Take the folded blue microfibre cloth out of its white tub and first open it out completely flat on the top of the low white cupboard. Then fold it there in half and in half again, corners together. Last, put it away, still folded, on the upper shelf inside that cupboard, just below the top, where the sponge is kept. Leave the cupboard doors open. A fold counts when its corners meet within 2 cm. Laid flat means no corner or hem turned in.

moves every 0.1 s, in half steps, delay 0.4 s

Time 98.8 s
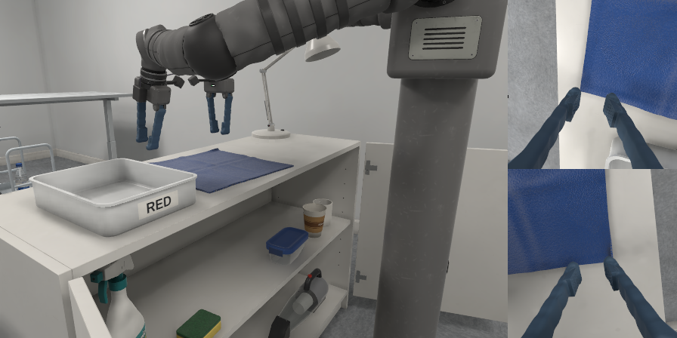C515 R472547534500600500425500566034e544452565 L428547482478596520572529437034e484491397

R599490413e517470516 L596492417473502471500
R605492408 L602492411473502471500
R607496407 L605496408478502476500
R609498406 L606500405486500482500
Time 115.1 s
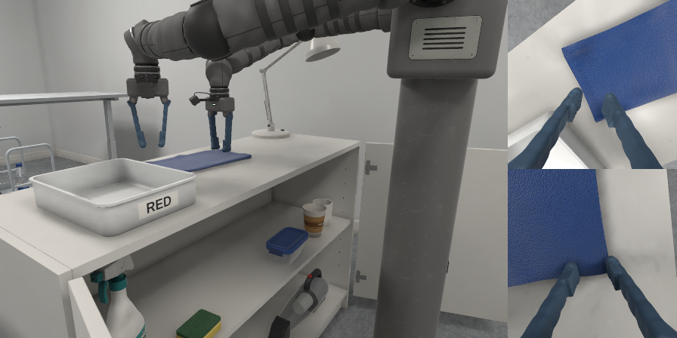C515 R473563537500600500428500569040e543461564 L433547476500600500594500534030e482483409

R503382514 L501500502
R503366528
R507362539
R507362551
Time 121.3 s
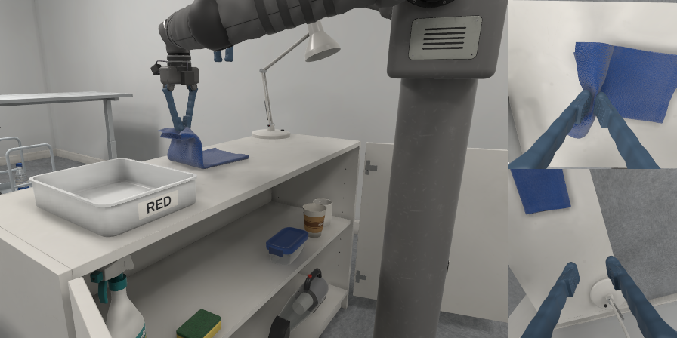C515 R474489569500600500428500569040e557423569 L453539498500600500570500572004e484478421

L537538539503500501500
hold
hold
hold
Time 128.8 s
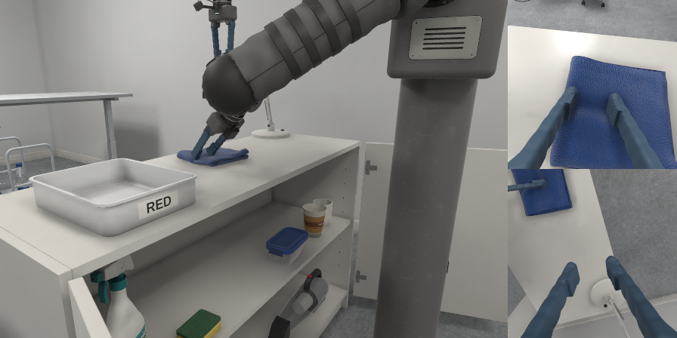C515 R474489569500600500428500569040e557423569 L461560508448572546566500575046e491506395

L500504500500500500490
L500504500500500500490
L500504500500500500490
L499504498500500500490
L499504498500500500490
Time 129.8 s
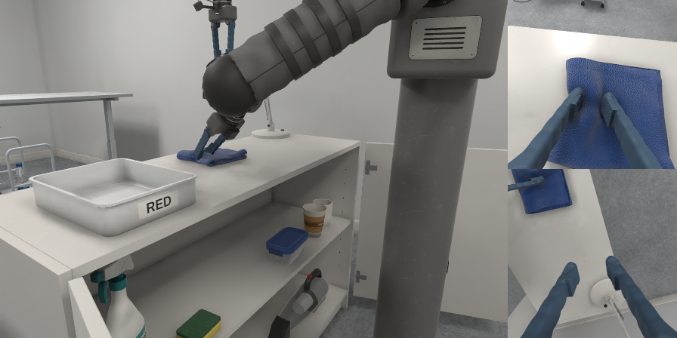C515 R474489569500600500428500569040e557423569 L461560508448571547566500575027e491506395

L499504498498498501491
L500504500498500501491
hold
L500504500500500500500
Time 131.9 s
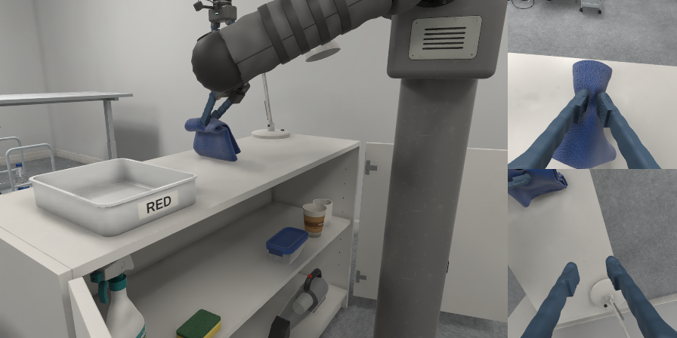C515 R474489569500600500428500569040e557423569 L466533513448572546566500575011e486495401

hold
hold
hold
hold
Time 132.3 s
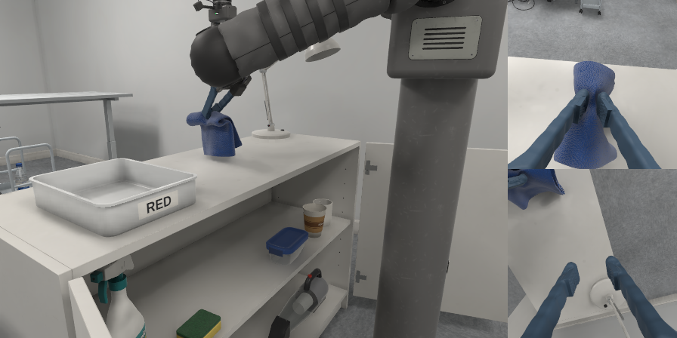C515 R474489569500600500428500569040e557423569 L466531514448572546566500575011e486494402

hold
hold
Le495488498
Le483460498
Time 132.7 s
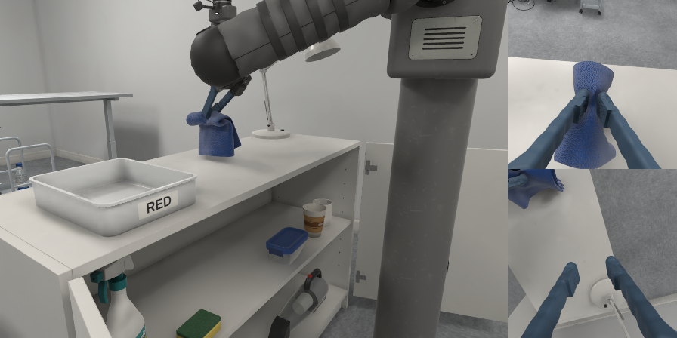C515 R474489569500600500428500569040e557423569 L466531514448572546566500575011e486494402

L500498500e472430499
Le467406502
Le469396505
Le472392511
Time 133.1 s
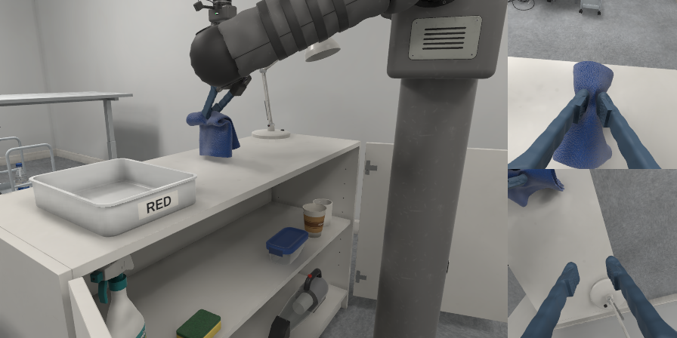C515 R474489569500600500428500569040e557423569 L466531514448572546566500575011e485493402

Le478390514
Le483390518
L518496488499512498500e486408496
L541490471499528498500e490434460
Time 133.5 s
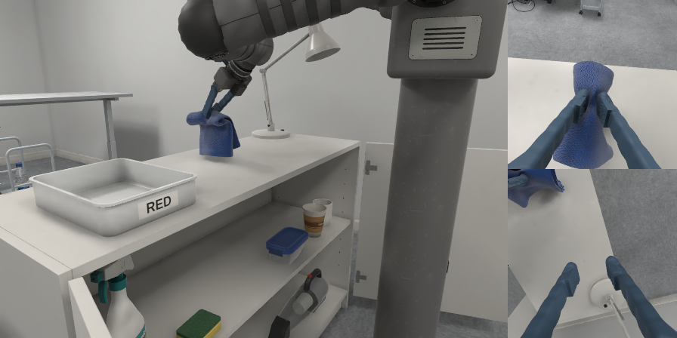C515 R474489569500600500428500569040e557423569 L466531514447572546566500575011e480479403

L575482449499548498500e491454414
L600474433497566499500e494464383
L621470422497576499500e502462368
L630468417499582498500e509458364
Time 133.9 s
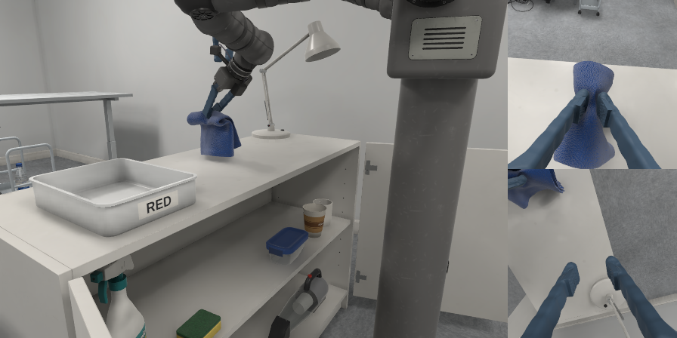C515 R474489569500600500428500569040e557423569 L468530513450572548569500572011e478464403

L637472416499586498500
L639480417499586498500
L643492419499584498500
L647506422499578498500
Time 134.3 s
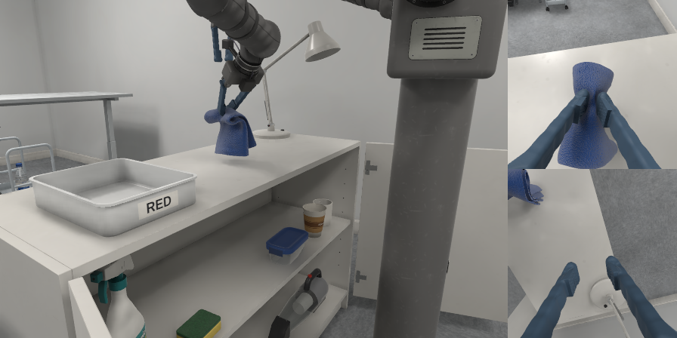C515 R474489569500600500428500569040e557423570 L484526502469573561590501544010e477459385

L648518428499574498500
L647528431497570499500e508474477
L646538434497570499500e504474498
L644546435497570499500
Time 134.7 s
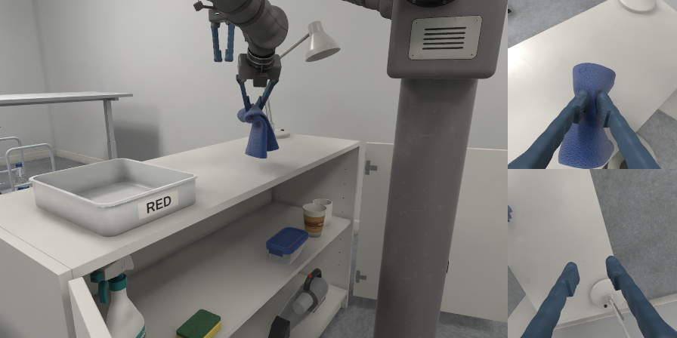C515 R474489569500600500428500569040e557423570 L505525489497573568600501503010e480453369

L631566439499564498500
L611590448503552496500
L578616463506536494500
L548636479510520493500
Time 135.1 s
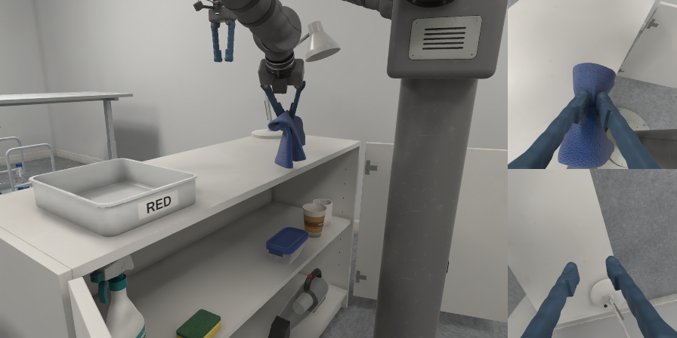C515 R474489569500600500428500569040e557423570 L527529479521574564595501468010e481450366

L524648490512510493500
L512654496514504492500
L504658498514502492500
L497658499514500492500
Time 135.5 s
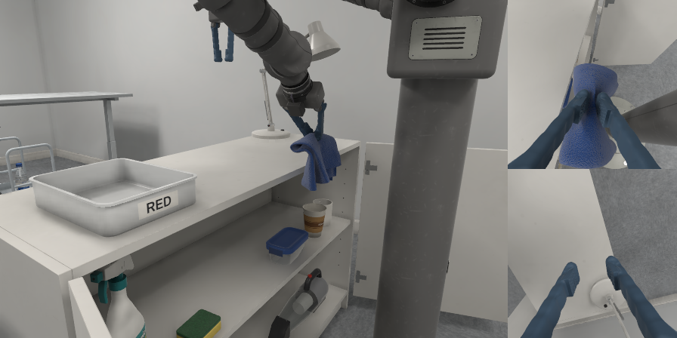C515 R474489569500600500428500569040e557423569 L541545472537572559585500447009e481461368

L488648504512490493500
L478636510512474496500
L471614513510458497500
L462592514506446499500e641666386
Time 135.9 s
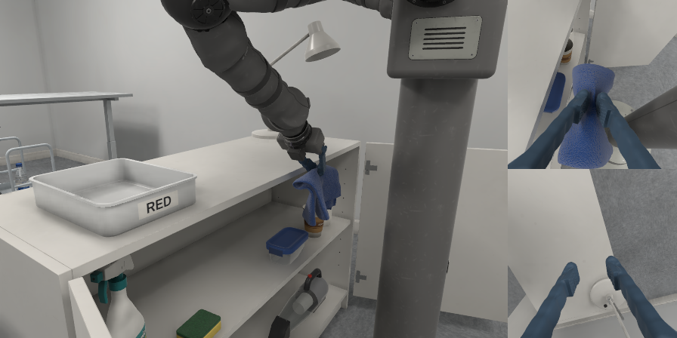C515 R474489569500600500428500569040e557423569 L542569472542565563584500445009e483479370

L456574510504440500500e663654388
L447566510503434501500e677642403
L439562512503428501500e690634424
L431564514503422501500e702628449
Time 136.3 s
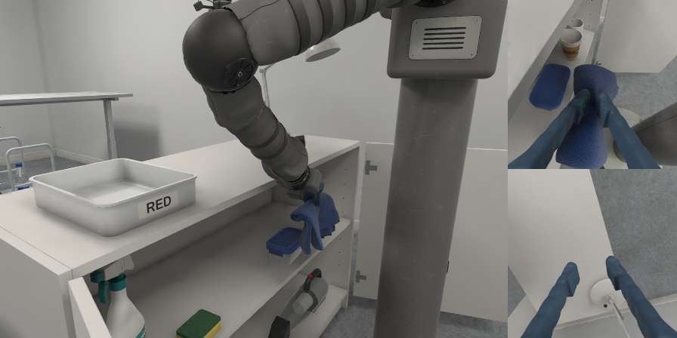C515 R474489569500600500428500569040e557423570 L541586474536560571590500455009e490494366

L421560522505414502500e723628481
L410558527504408503500
L400552533504404503500
L392548535502400504500
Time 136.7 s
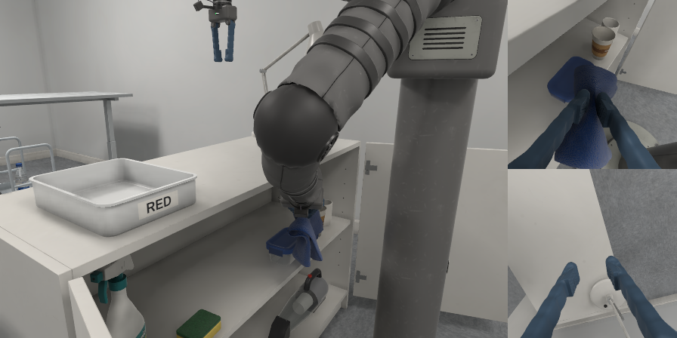C515 R474489569500600500428500569040e557423570 L534596477513559580599499485009e512516353

L388542537502400504500
L390540531499402503500
L395544520497408499500
L404554499493422495500
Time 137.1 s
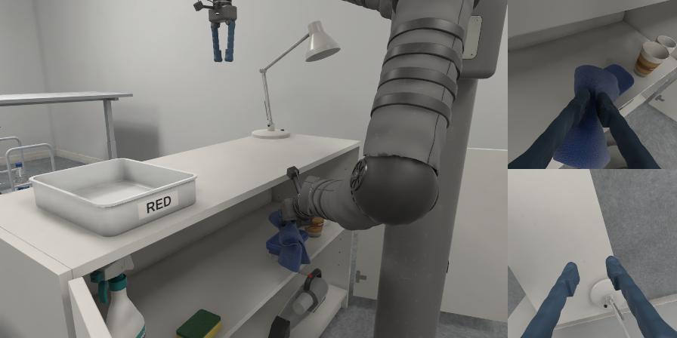C515 R474489569500600500428500569040e557423570 L520604485472555578594499534009e552539356

L420568470487446489500
L432578445484468483500
L439582428485484481500
L441580423486492482500
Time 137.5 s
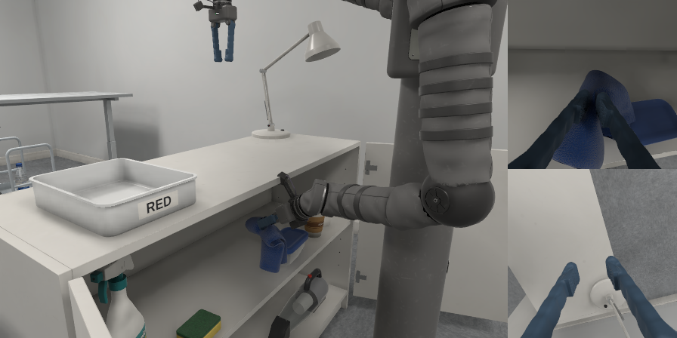C515 R474489569500600500428500569040e557423570 L503611490440555558570499572009e584547385

L443580419486496482500
L443576419488498486500
L446570424492498489500
L449566430495498491500
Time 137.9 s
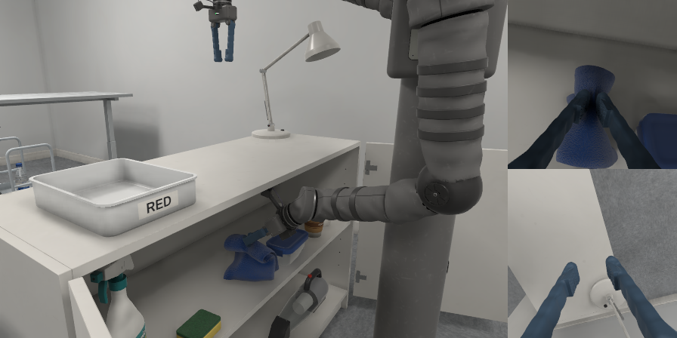C515 R474489569500600500428500569040e557423570 L494623481439564546560500580009e581548390

L454560434496498493500
L457556437
L462548446
L468540453
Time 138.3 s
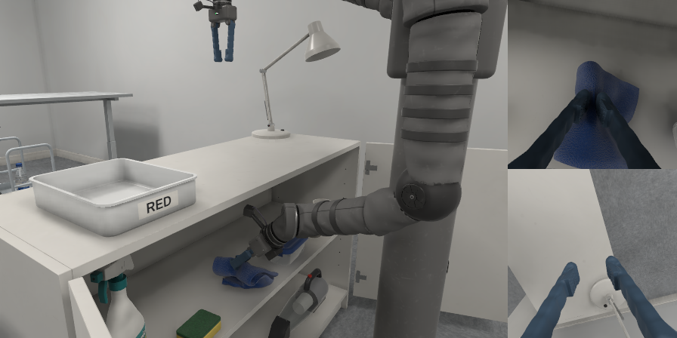C515 R474489569500600500428500569040e557423569 L486634470443570542559500581009e570548385

L478526471
hold
hold
hold
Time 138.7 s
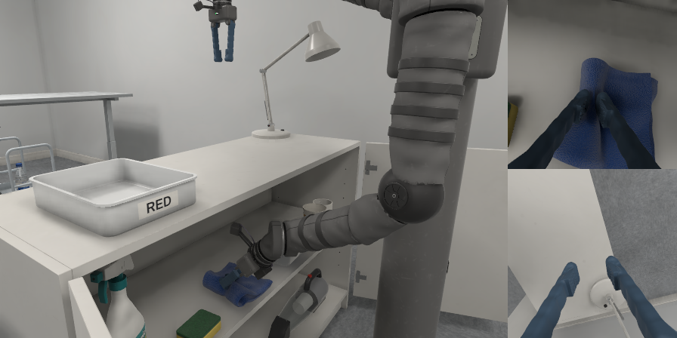C515 R474489569500600500428500569040e557423569 L479642461444572542559499581009e562548383

hold
L500502500498498501530
hold
hold
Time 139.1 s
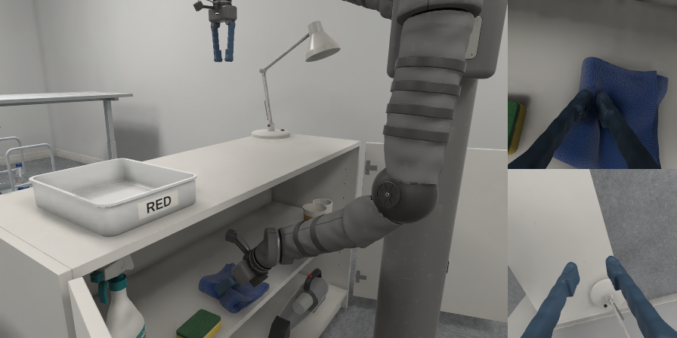C515 R474489569500600500428500569040e557423569 L478644459444572541559499581009e561547383

hold
L500500500500500500500
hold
L500498500500500500513
L504490498
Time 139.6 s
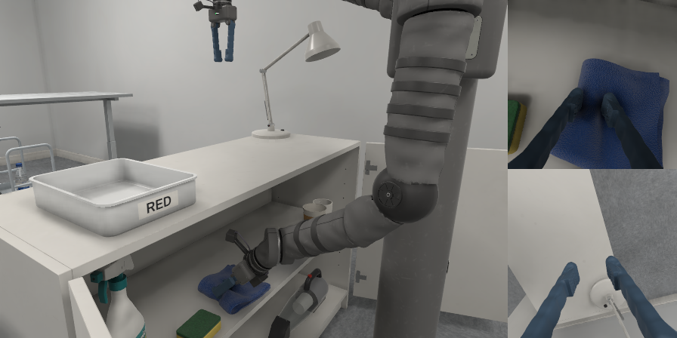C515 R474489569500600500428500569040e557423569 L478644459443572541559500581038e561548383

L512478493
L521462484
L531446477
L541430467
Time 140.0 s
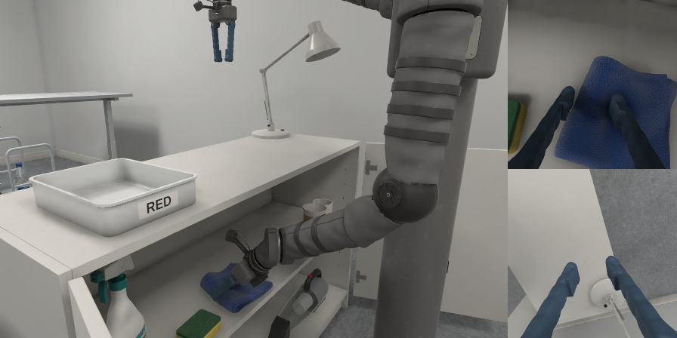C515 R474489569500600500428500569040e557423569 L478644459443572541559500581052e561548383

L547420457e544480409
L556410443e551472396
L560404430e555462387
L567398421
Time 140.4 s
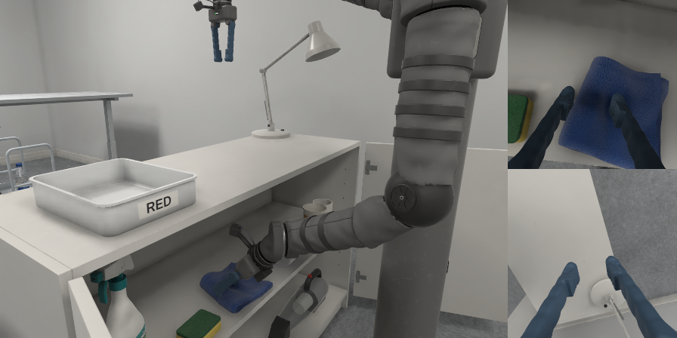C515 R474489569500600500428500569040e557423570 L482637456444572540558500581052e566547376

L569394416
L564400421
L555414430
L539438450
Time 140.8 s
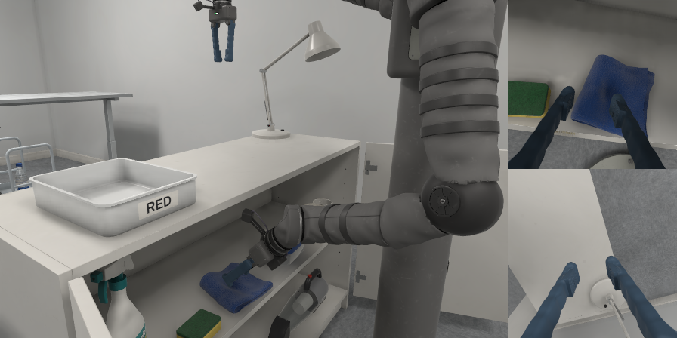C515 R474489569500600500428500569040e557423570 L489624448444572540558500581052e572543364

L522464470
hold
hold
hold
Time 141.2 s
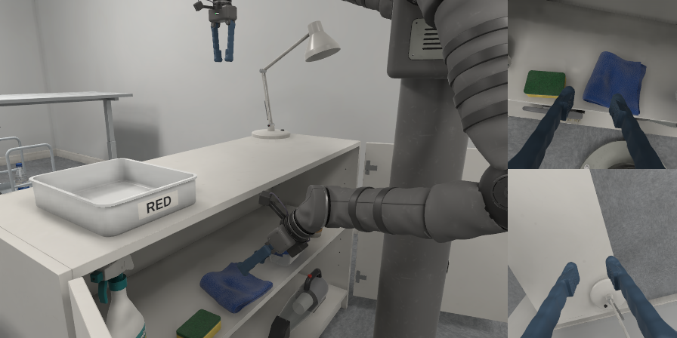C515 R474489569500600500428500569040e557423570 L500609435444572541559500581052e583533345

hold
hold
Le480496488
Le455490474
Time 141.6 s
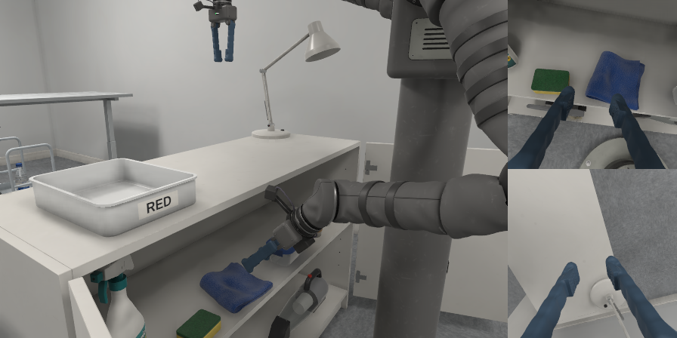C515 R474489569500600500428500569040e557423570 L501607433443572541558500581052e584532343

Le428484463
Le413478460
Le407476461
Le402474466
Le401472471
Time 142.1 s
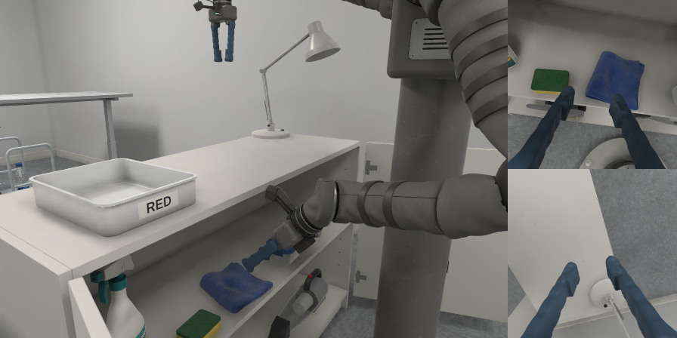C515 R474489569500600500428500569040e557423569 L501607433443572541558500581052e579531340

Le399472477
L500500500e400470483
Le403470488
Le404470494
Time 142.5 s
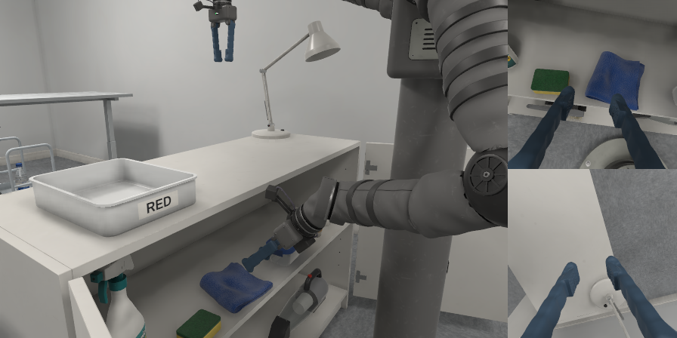C515 R474489569500600500428500569040e557423569 L501607433443572540558500581052e565527335

L499500498e407470500
L499504507500498500500e424484511
L502516529500490500500e463518538
L504530559501480502500e505560570
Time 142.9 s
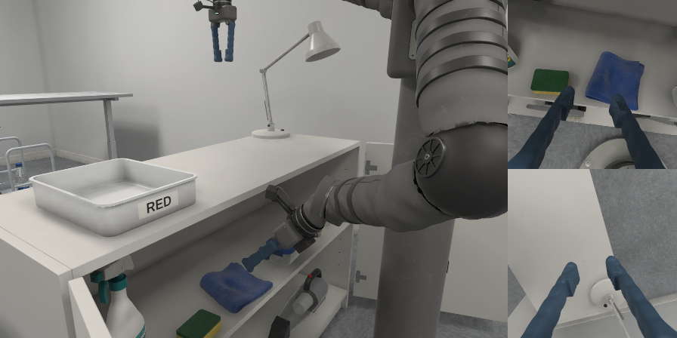C515 R474489569500600500428500569040e557423569 L501607433443572541558500581052e554524333

L508544591502470504500e542594609
L510554612503462505500e566610641
L511560623501458506500e578610667
L511562628502456508500e582598683
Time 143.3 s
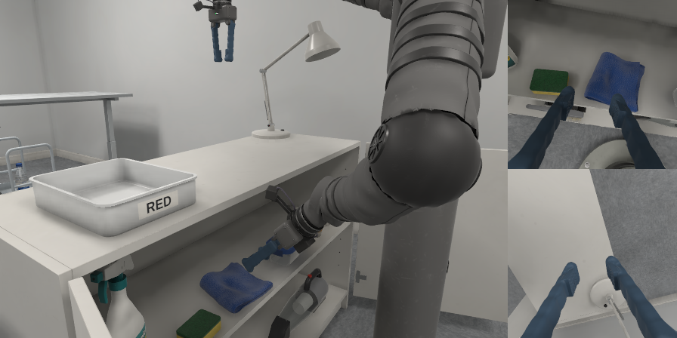C515 R474489569500600500428500569040e557423569 L501608436441571538555500583052e542524337

L514562628501456506500e577580697
L512562629501456506500e572558708
L515562630501456506500e562538719
L514558624501458506500e549516719
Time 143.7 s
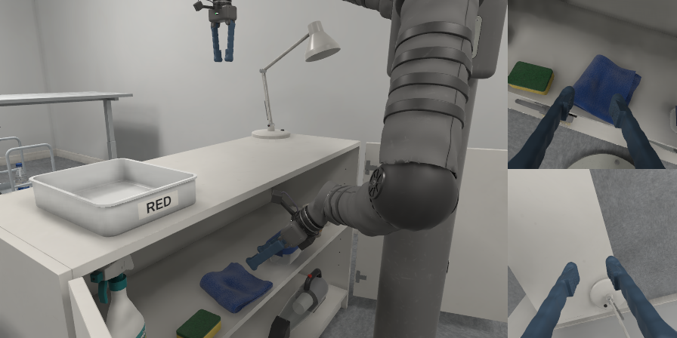C515 R474489569500600500428500569040e557423569 L502617454432569527537500593052e552540360

L515550610501464506500
L512538586502472504500
L509524554501482502500
L506512528
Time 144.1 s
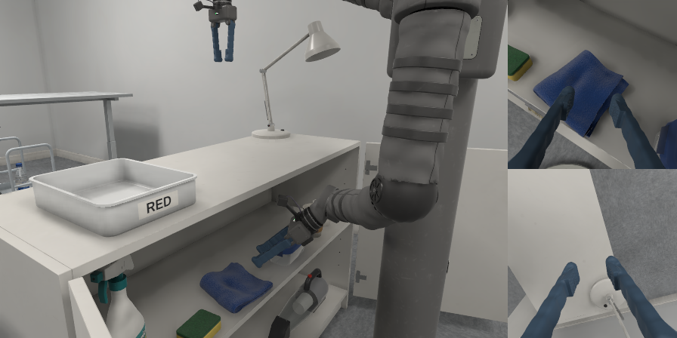C515 R474489569500600500428500569040e557423569 L504627474425566510514501599052e563548392

hold
hold
hold
hold
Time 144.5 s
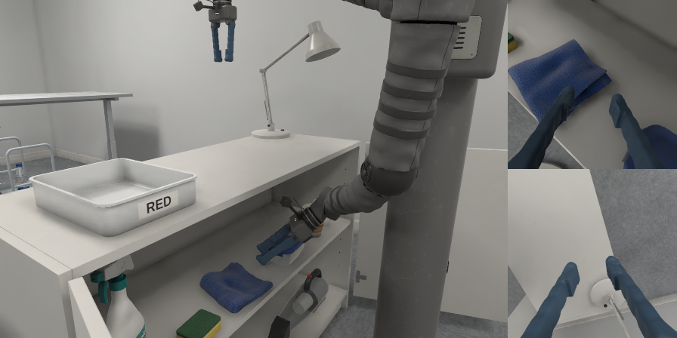C515 R474489569500600500428500569040e557423569 L505632484423564501502500600052e565546413

L495492487501514497500
L491484471500528496500
L483474448499548494500
L479466434499562494500e425500304
L471466420498574492500e393476290
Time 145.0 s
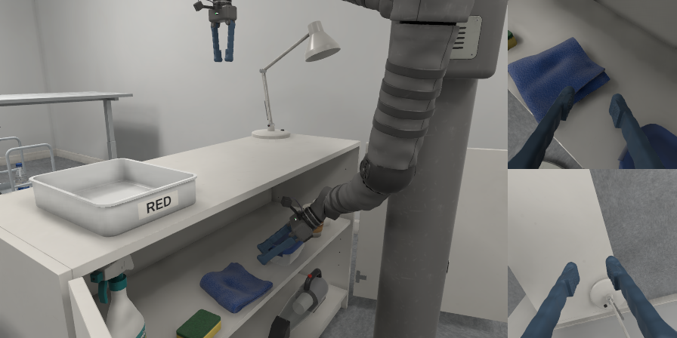C515 R474489569500600500428500569040e557423569 L505632485423564502502500600052e565546413

L465470412498578492496e368450294
L456480401495580491500e356424310
L448486398496576493494e354404337
L449494405496566493500
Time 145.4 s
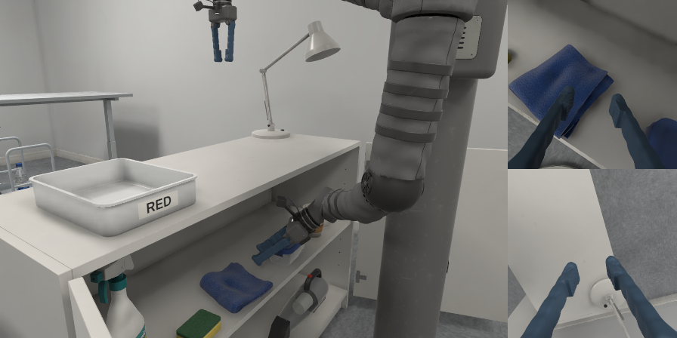C515 R474489569500600500428500569040e557423569 L503628478428567518525500597052e561548395

L456496421496552493500
L472498447497534495500
hold
L493500488
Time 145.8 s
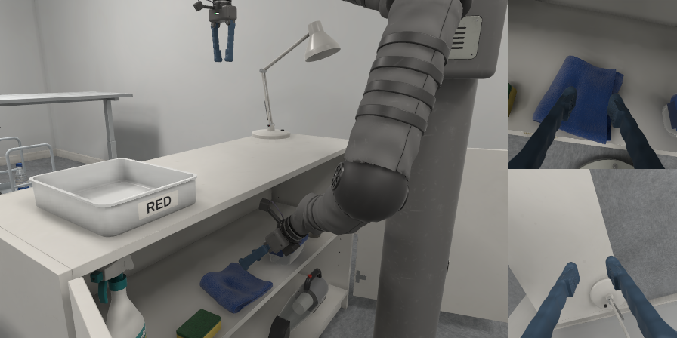C515 R474489569500600500428500569040e557423570 L495625462445570546564501576046e535536361

hold
L497500499500502500500
hold
hold
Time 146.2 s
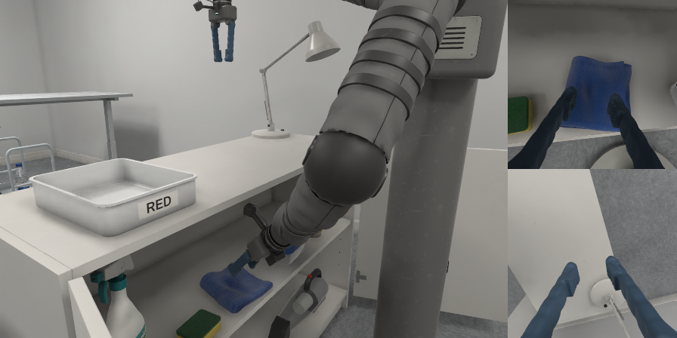C515 R474489569500600500428500569040e557423569 L492625455454572552575500566046e528529354

hold
L489522508
L478544518
L464574530
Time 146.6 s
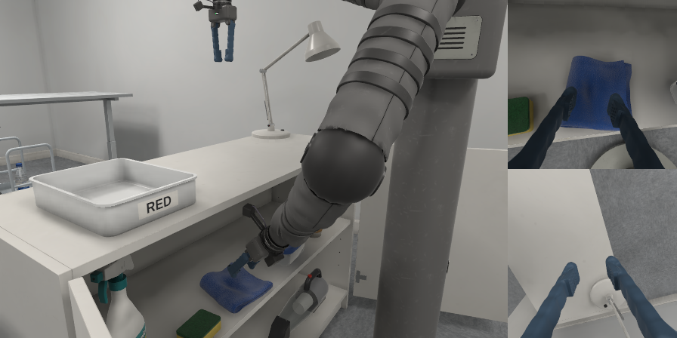C515 R474489569500600500428500569040e557423569 L492625455454572552575500566046e527528354

L456590537e506540588
L460588535
L468574529
L479556520
L485544515
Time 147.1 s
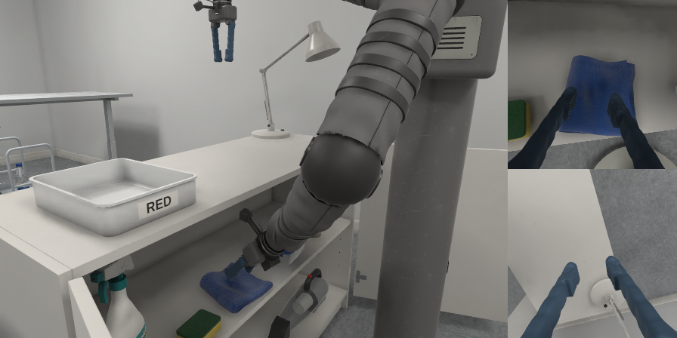C515 R474489569500600500428500569040e557423570 L489630457454572553575500566046e528531358

hold
L496516505
hold
hold
